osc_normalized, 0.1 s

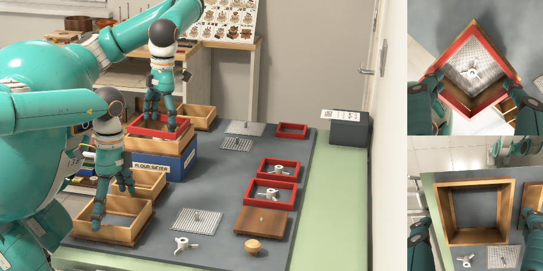R 371 -320 63, 0 0 -100, 0 100 0, 126, tips 0 -86 140, 12 86 140, -12 85 140. L 377 0 141, -4 -1 -100, 70 -72 -2, 107, tips 0 59 147, 12 -64 149, -12 -65 147. Base. Camera 832 -1354 688, -23 90 -38, 97 25 1

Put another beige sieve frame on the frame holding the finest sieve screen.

[-0.002, 0.001, -0.023, 0.000, 0.000, 0.000, -1.00, 0.000, 0.017, 0.010, 0.000, -0.008, -0.001, 0.000, -0.013, 0.003, 0.005, 0.007, -0.003, 0.000, 0.000, 0.000, -1.00, 0.000, 0.000, 0.000, 0.000, 0.000, 0.000, 0.000, 0.000, 0.000, 0.000, 0.000, 0.000]
